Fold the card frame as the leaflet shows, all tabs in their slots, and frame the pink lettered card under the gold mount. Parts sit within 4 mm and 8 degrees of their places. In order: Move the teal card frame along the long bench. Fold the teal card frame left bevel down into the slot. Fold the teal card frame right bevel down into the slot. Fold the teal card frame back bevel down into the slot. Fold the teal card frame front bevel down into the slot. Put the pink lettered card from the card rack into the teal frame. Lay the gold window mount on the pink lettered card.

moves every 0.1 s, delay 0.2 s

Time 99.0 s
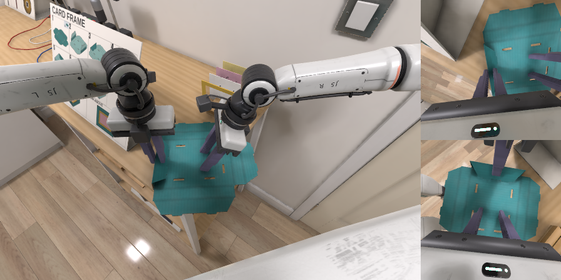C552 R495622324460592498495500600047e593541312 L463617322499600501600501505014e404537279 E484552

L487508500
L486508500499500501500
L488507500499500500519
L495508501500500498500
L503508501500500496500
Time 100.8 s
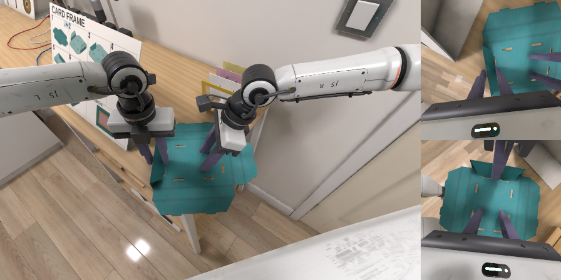C552 R494621323460591498495500600047e593541312 L462619322500600500600500505030e404538278 E484552

hold
R501511500 L500498501500500500506
R501509500 L500493501
R502504500500501499500 L500487501500499500500
R504498500499503498460 L500483501499496499517
R511493501498512497460 L502484500498488498500e499490499
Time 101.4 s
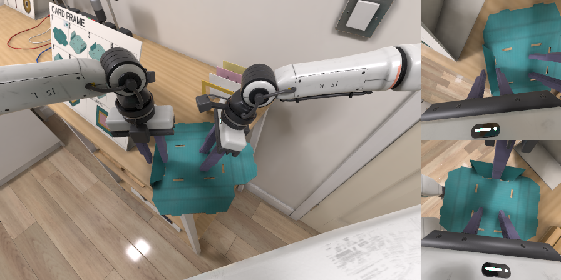C552 R494621323460592498495500600047e593541312 L462617321500600500600500505033e404537278 E484552

R518489503496521496460 L504489499496480496500
R527492504494530493500e511488494 L506495499495470494500
R533498504493537492463e511489494 L508500499494462493500e498502499
R536501503492541491500e511492493 L508502500493459492500e493507497
R538501502491542491500e509495494 L508503500493458492500
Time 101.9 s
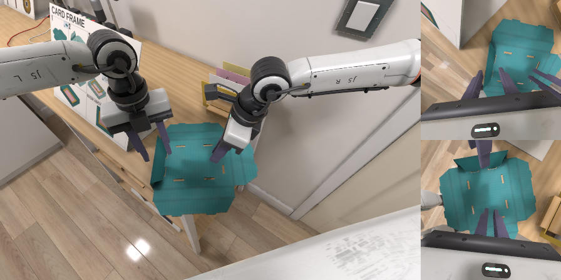C552 R504618324469595505532506594005e597538310 L465611321508600496590494542047e403535277 E484552

R538501502492542491500 L508503501493458492500
R538502501492541490500 L509503501493459492500
R536502501492539491500 L508503502493461493500
R532502501493536492500 L506503502494464493500
R523501500495527494500 L505502501496473495500
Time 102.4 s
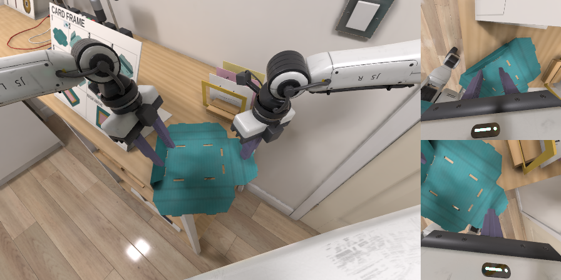C552 R527619324492600505594505535000e603535305 L470612321528596497525496597047e397538273 E484552

R514500499496517496500e501496499 L503501501497483497500
R507500500498508498500 L501500500498491498500
R502501500 L500500500
R500501500500500499500
hold
